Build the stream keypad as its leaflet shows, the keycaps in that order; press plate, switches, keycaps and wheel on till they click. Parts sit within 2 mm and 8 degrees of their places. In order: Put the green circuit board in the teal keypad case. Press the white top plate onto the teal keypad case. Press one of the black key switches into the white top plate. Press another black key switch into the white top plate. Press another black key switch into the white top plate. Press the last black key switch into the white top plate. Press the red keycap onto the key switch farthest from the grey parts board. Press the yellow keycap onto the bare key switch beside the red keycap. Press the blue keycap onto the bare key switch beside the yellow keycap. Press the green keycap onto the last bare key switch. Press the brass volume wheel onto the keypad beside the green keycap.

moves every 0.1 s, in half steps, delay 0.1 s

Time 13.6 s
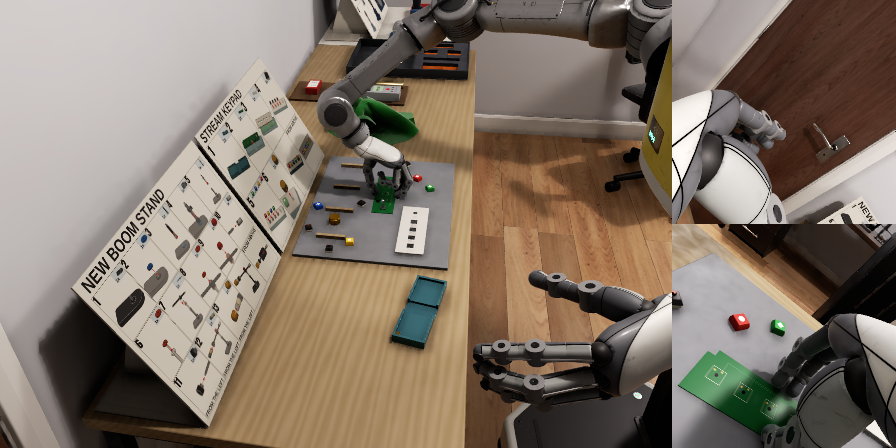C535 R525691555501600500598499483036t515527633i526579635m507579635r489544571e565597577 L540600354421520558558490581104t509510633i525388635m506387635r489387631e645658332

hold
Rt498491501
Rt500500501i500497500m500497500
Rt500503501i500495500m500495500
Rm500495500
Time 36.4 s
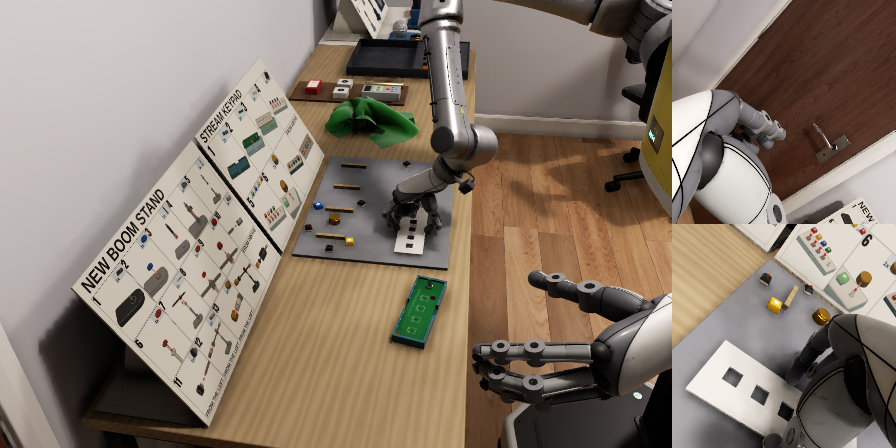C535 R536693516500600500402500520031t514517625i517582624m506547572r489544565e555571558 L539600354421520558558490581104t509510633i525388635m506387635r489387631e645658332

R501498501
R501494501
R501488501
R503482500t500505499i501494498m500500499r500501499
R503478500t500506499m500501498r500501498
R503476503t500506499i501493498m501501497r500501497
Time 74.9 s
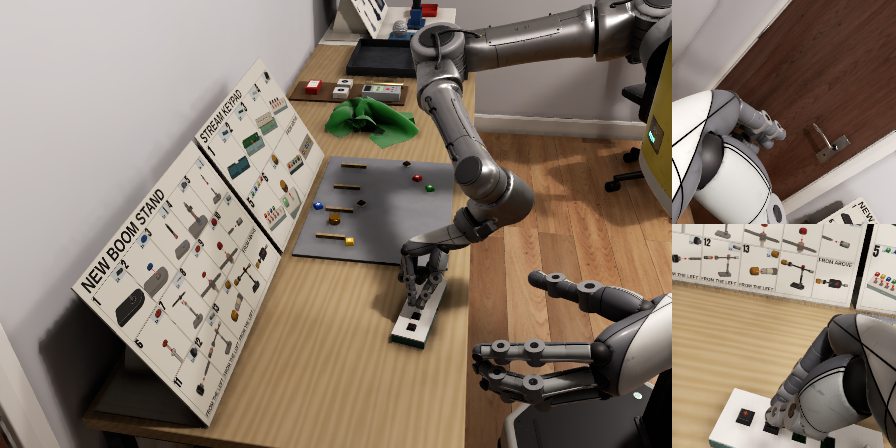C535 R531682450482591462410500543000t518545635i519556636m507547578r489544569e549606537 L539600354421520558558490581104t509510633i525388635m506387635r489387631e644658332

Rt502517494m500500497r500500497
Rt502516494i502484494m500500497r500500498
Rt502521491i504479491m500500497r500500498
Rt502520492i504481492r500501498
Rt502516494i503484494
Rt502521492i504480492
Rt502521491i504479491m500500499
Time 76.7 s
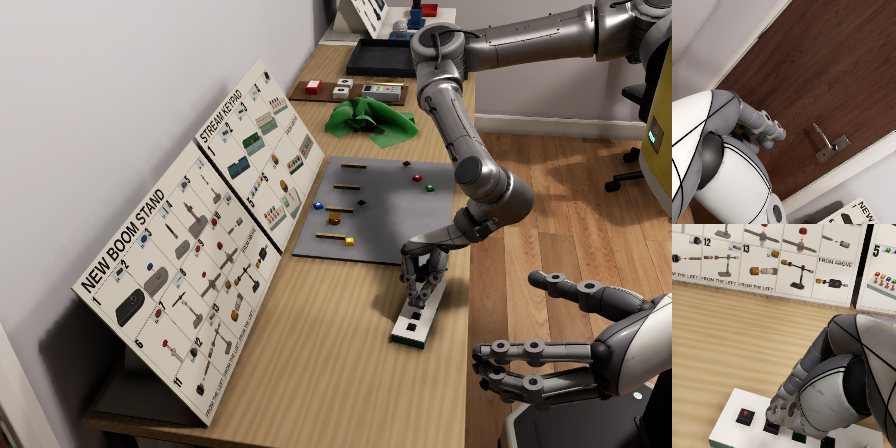C535 R531682450482591462410500543000t518545635i518555635m507548572r489545564e549606537 L539600354421520558558490581104t509510633i525388635m506387635r489387631e644658332

Rm500499504r500499503
Rt502519493i503482493
Rt502519493i503482493m500500501r500500501
Rt502517494i503484494
R501496504t501511496i501491497
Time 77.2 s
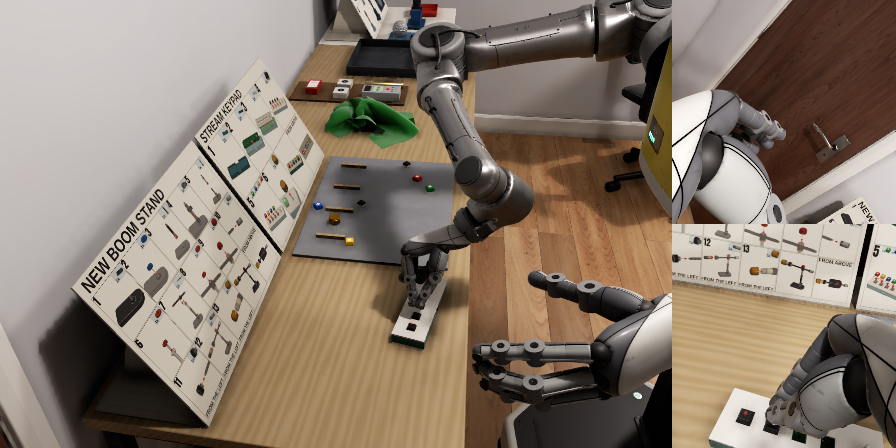C535 R531682450482591462410500543000t517544635i518555635m507547575r489544567e549606537 L539600354421520558558490581104t509510633i525388635m506387635r489387631e644658332

R500488508t500504498i500498499m500500501r500500501
R498478518500502500500t499494499i497509501m500500504r500499504
R495472541500504500500t498489499i497516501m500500505r500499505
R489470566500506500500m500500504
R484474587500508500500i498511500
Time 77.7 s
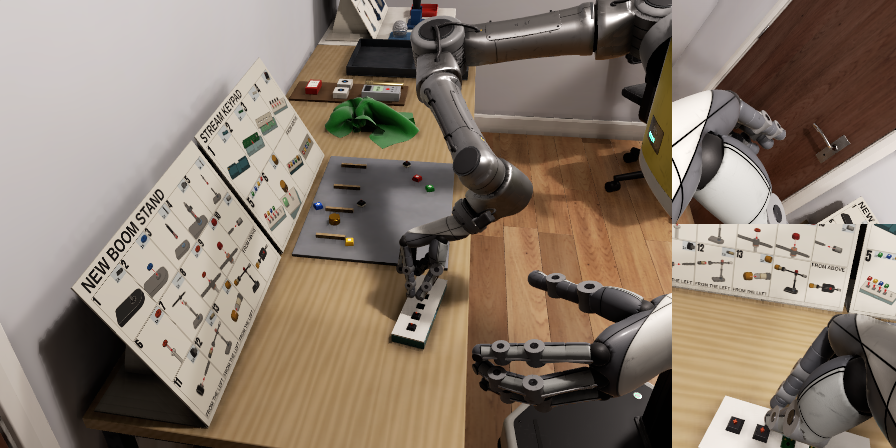C535 R529678456481591462410500545002t516536634i517564637m507547579r489543571e550601545 L539600354421520558558490581104t509510633i525388635m506387635r489387631e644658332

R479480600500510500500i500502499
R478488607500512500500
R479494608500512500500
R479498608500510500500
R479498608500510500500
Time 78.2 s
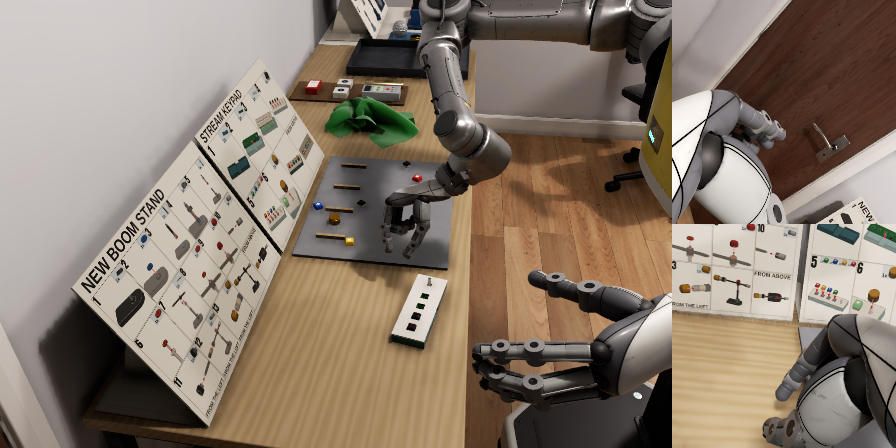C535 R524675483478591464415500553009t516532634i517568636m507547580r489544571e559594568 L539600354421520558558490581104t509510633i525388635m506387635r489387631e645658332

R478498607500510500500
R478498610500512500500
R478498610500512500500
R479500608500510500500
R479502608501510501500e553478555
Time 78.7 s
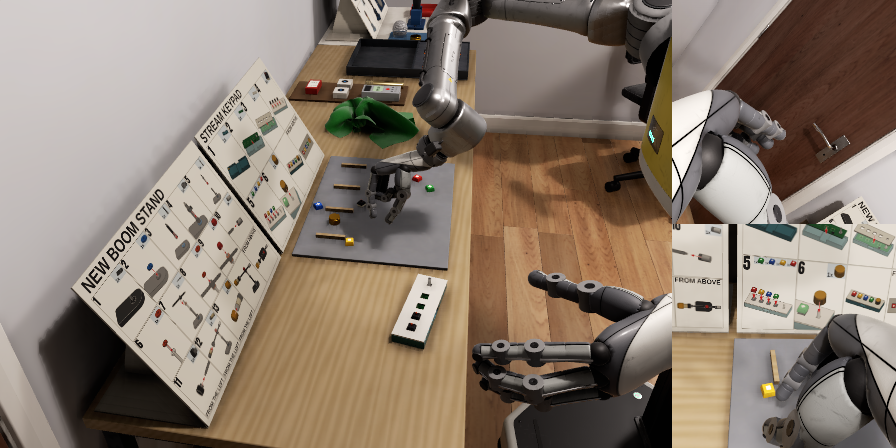C535 R518675508475591466420500560009t516532634i517568636m507547580r489544571e570590585 L539600354421520558558490581104t509510633i525388635m506387635r489387631e645658332

R479506608501512501500e553478549
R479516606500510500500e544488541
R481526599500510500500 Le499498501
R484534582500510500500
R490540562500508500500
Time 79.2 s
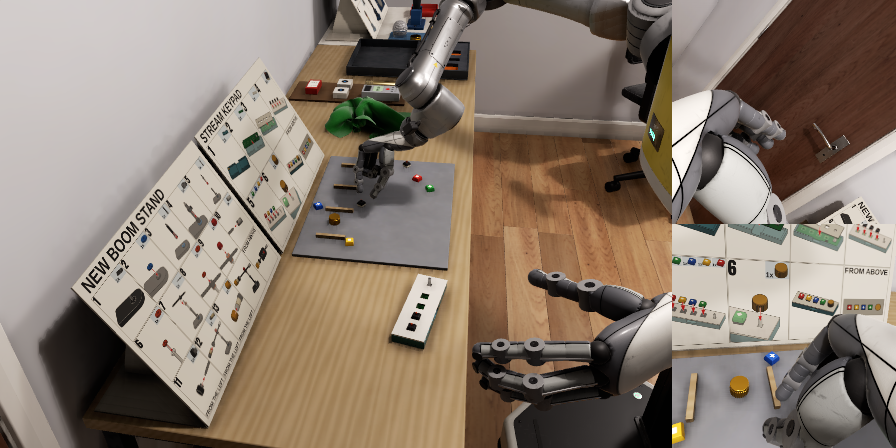C535 R513678536472591469426500567009t516532634i517568636m507547580r489544571e584586597 L539600354421520558558490581104t509510633i525388635m506387635r489387631e645657333

R492530535
R498524516
R501512504
R503504500
hold
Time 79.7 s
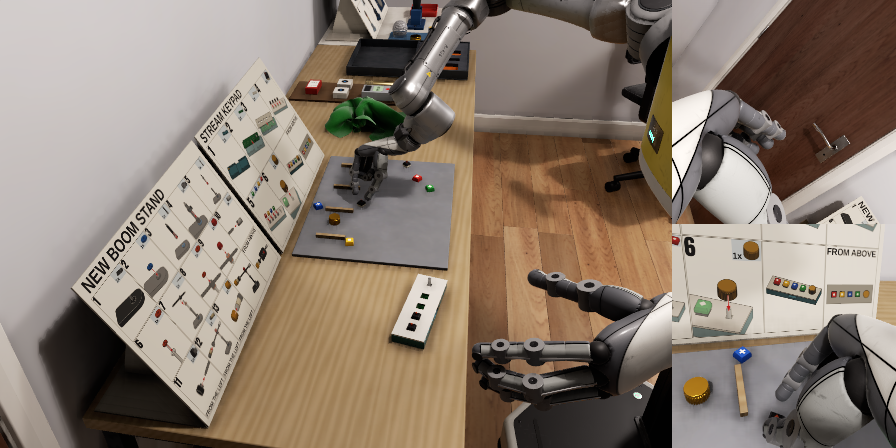C535 R511686545471591470428500569009t516532634i517568636m507547580r489544571e586590599 L539600354421520558558490581104t509510633i525388635m506387635r489387631e645658332

hold
R500504503
R500512506500498500500
R501518504
R501518501
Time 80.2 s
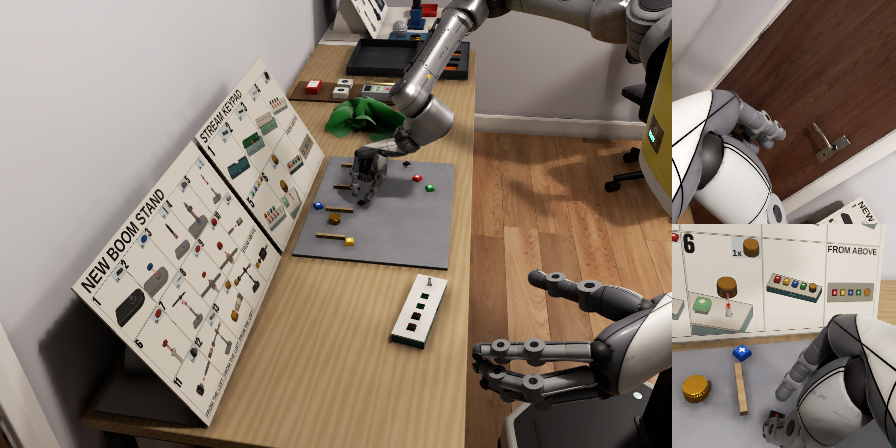C535 R511688545471591469427500569009t516532634i517568636m507547580r489544571e586591599 L539600354421520558558490581104t509510633i525388635m506387635r489387631e645658332

R501514501
R501508501
R503504500
hold
hold
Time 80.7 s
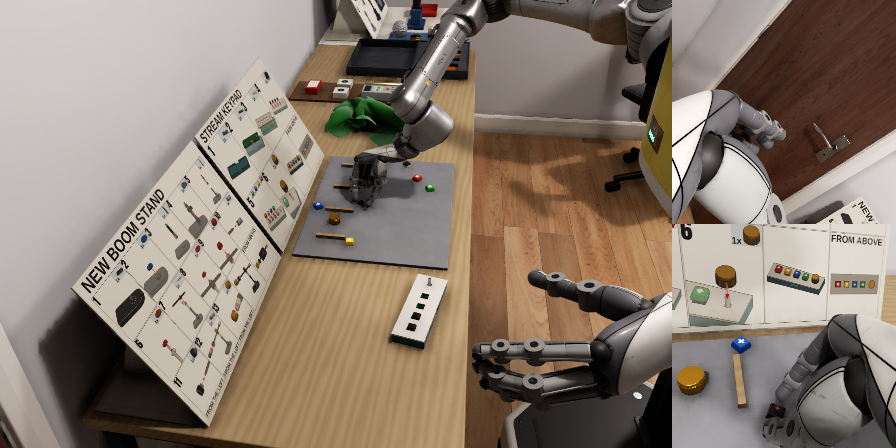C535 R511691545471591469427500569009t516532634i517568636m507547580r489544571e586593598 L539600354421520558558490581104t509510633i525388635m506387635r489387631e645658332

hold
Rt500504500i500496500
Rt501505500i501494500
Rt501505500i501494500
Rt501504500i501494500
Rt500501500i500497499
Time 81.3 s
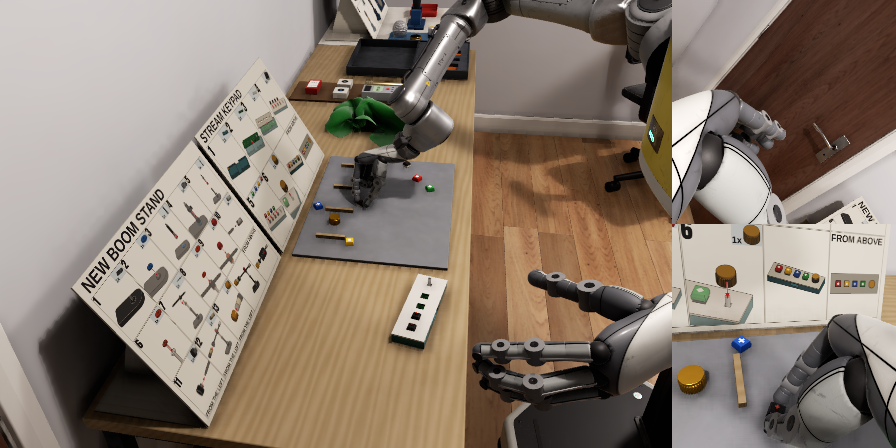C535 R511691545471591469427500569002t516536634i517563636m507547580r489544571e586593598 L539600354421520558558490581104t509510633i525388635m506387635r489387631e645658332

Rt500504499i500495498m500500498r500500498
Rm500500496r500500497
Rt501507498i501494498r500500497
Ri501494499m500500497r500500497
Rt501506499m500500497r500501497
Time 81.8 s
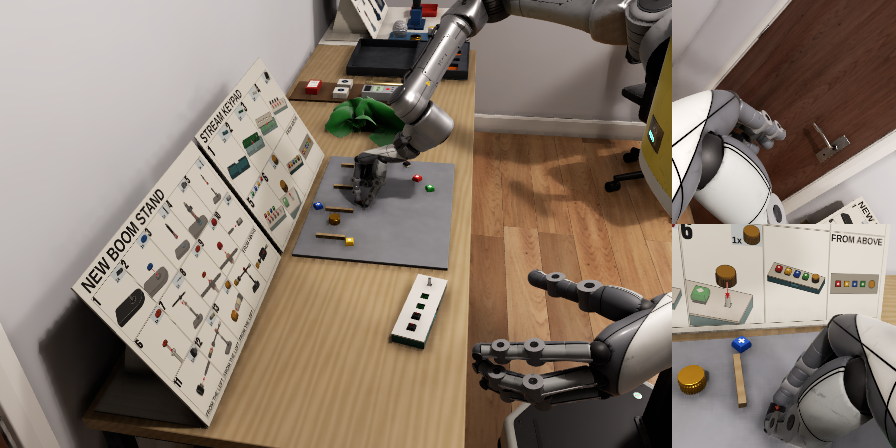C535 R511691545471591469427500569001t516537634i517562636m507547576r489544568e586593598 L539600354421520558558490581104t509510633i525388635m506387635r489387631e645658332

hold
R500498500
R500496500
R500492500
R503486500
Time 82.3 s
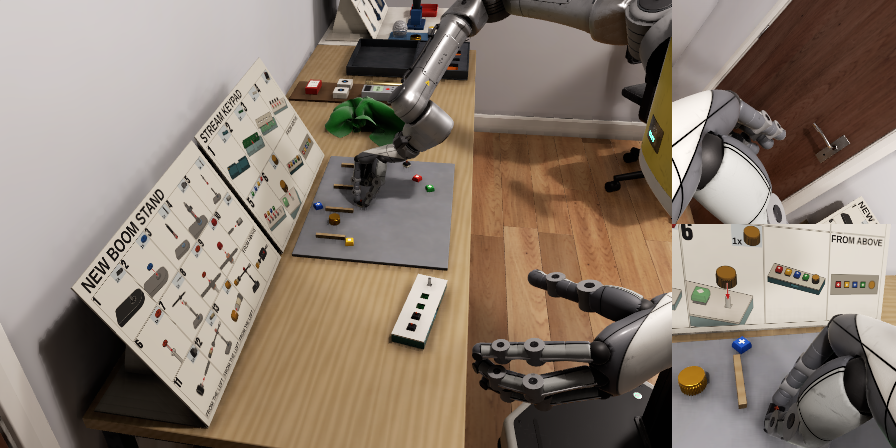C535 R511690545471591469427500569001t516537635i517561636m507547574r489545566e586593598 L539600354421520558558490581104t509510633i525388635m506387635r489387631e645658332

R503478500e501486501
R503474500e499478501
R501476501
R501482501
R500486500
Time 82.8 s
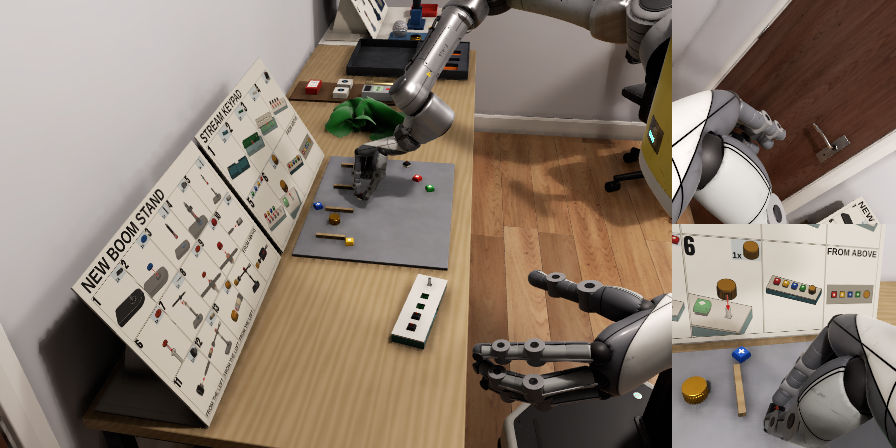C535 R511685545471591469427500569001t516537635i517561636m507547574r489545566e586588599 L539600354421520558558490581104t509510633i525388635m506387635r489387631e644658332

hold
hold
hold
R503492494
R506482486500498500500
R511472471500496500500
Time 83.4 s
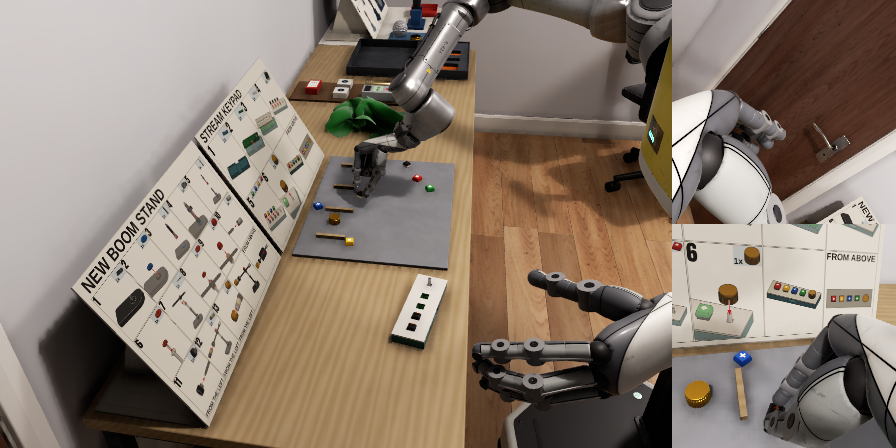C535 R511683544472591469427500568001t516537635i517561636m507547574r489545566e586587599 L539600354421520558558490581104t509510633i525388635m506387635r489387631e644658332

R515466455500494500500
R519466433500492500500
R525468416500490500500
R526476403500488500500
R529486397500488500500e447510454
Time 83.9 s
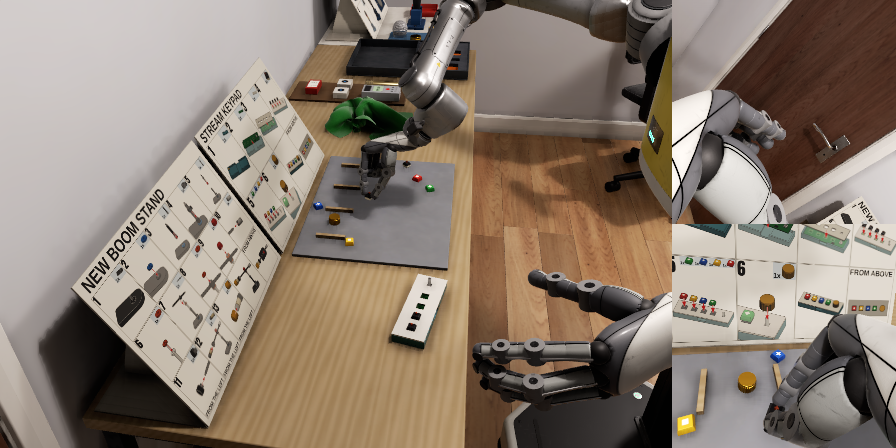C535 R515675528473591468423500564001t516537635i517561636m507547574r489545566e582586596 L539600354421520558558490581104t509510633i525388635m506387635r489387631e645658332

R529496395500488500500e442518448
R529498395500488500500e443522441
R529498395500488500500e443524435
R531498396499488501500e446524429
R532500395500488500500
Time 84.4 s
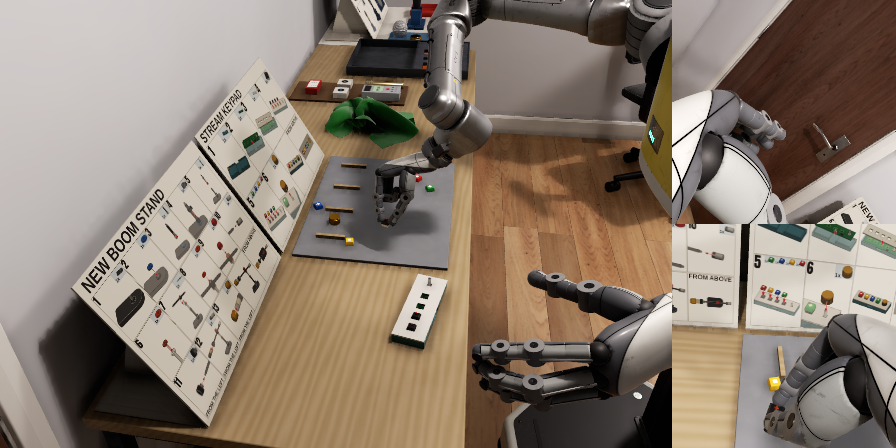C535 R522674500477591465416500555001t516537635i517561636m507547574r489545566e568590582 L539600354421520558557490581104t509510633i525388635m506387635r489387631e645658332

R532500395499488499500
R529504395499488499500
R529508397500488500500
R528516402499488501500
R528526410499490501500
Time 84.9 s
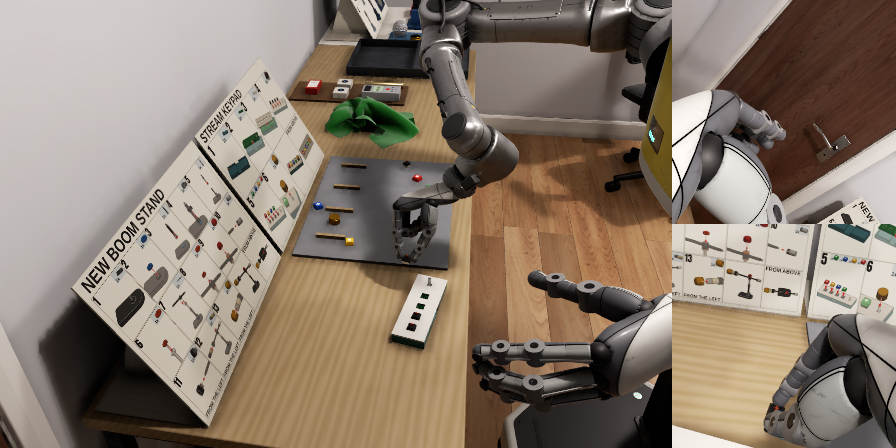C535 R530677469481591463411500545001t516537635i517561636m507547574r489545566e554599556 L539600354421520558557490581104t509510633i525388635m506387635r489387631e645658332

R521534430500492500500
R517536448500492500500
R509530472
R504522490
R503512500
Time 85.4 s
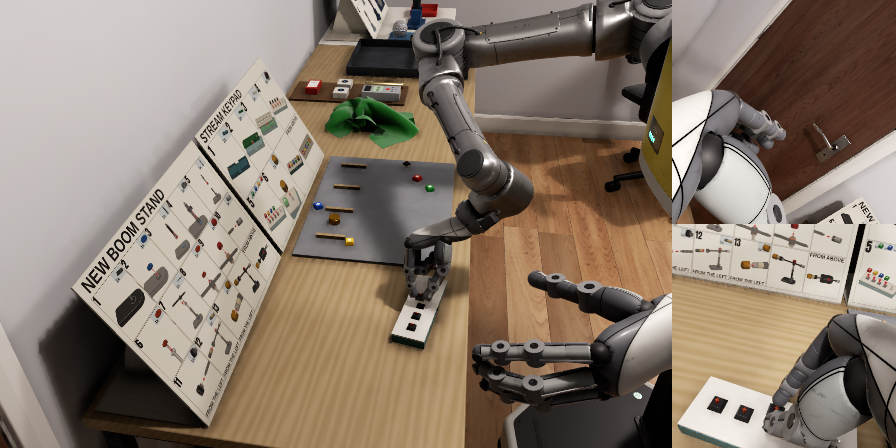C535 R533685457483591462408500540001t516537635i517561636m507547574r489545566e551607545 L539600354421520558558490581104t509510633i525388635m506387635r489387631e644658332

hold
hold
hold
R504502502
R504504502500502500500
R503504500
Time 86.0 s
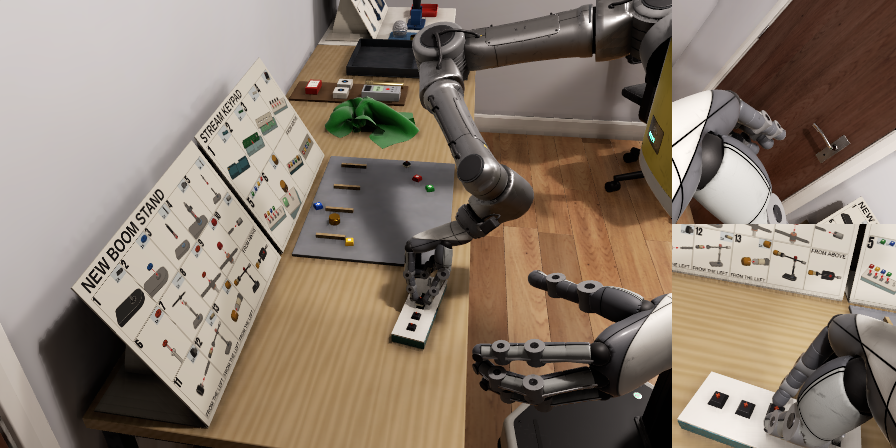C535 R534686457483591462409500541001t516537635i517561636m507547574r489545566e551609544 L539600354421520558558490581104t509510633i525388635m506387635r489387631e645658332

R503504500
R501506501
R501508501
hold
R501506501
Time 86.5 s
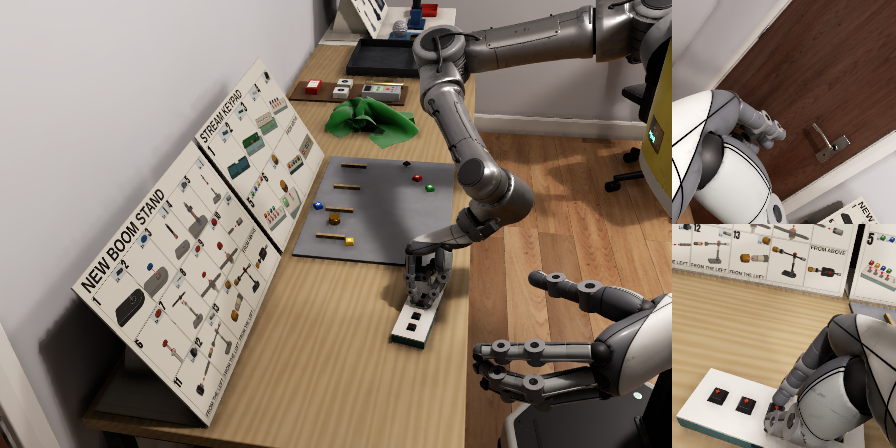C535 R534688457483591462409500541001t516537635i517561636m507547574r489545566e551610544 L539600354421520558558490581104t509510633i525388635m506387635r489387631e644658332

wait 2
R501502501t500504499i500496499
Rt500501500i500499500
R501498501t500499500i500501500
R501496501
R501492501t500499500i500501500
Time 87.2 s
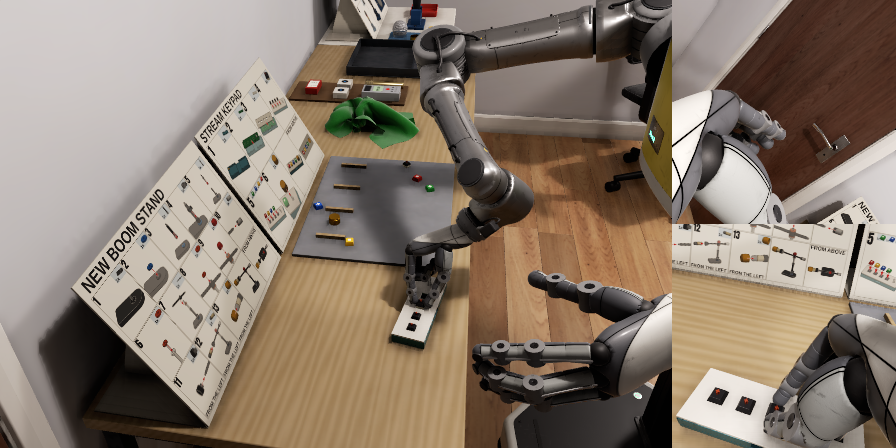C535 R534687457483591462409500541002t516536635i517562636m507547574r489545566e551610544 L539600354421520558558490581104t509510633i525388635m506387635r489387631e644658332

R503490500t500499500i500501500
Rt500497500i500503500
Rt499496499i499506499m500500502r500499503
Rt500498499i499504499r500499504
Rm500500502r500499504
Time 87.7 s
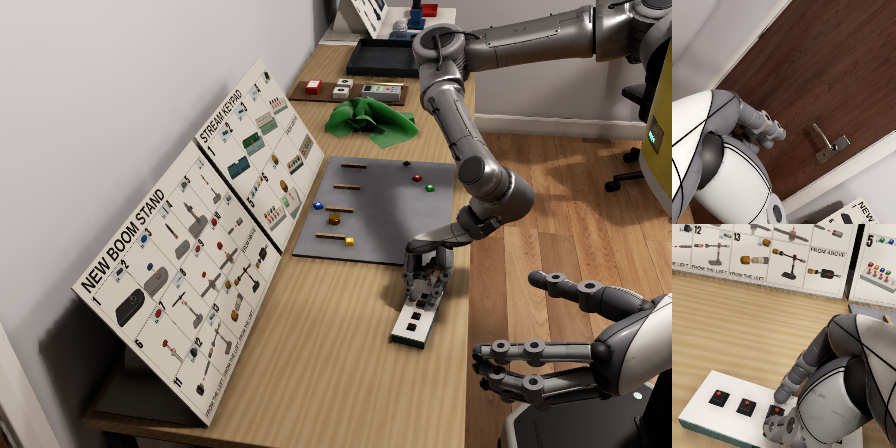C535 R534686457483591462409500541008t516533634i517567635m507547575r489544568e551609544 L539600354421520558558490581104t509510633i525388635m506387635r489387631e644658332

Rt500503500i500498500m500500505r500500503
R503496503t501505500i501496500
hold
Rt500504500i500495500
Rt501503500i500496500
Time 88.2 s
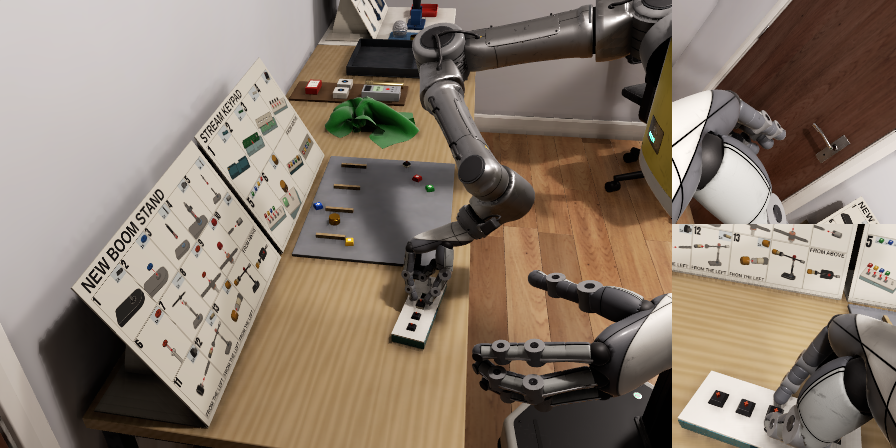C535 R534686457483591462409500541001t516538634i517563635m507547580r489544571e551609544 L539600354421520558558490581104t509510633i525388635m506387635r489387631e644658332

Rt500503500i500496500
Rt501503500i501495500
Rt501503500
Rt501503501i501496500
Rt501504501i500499500
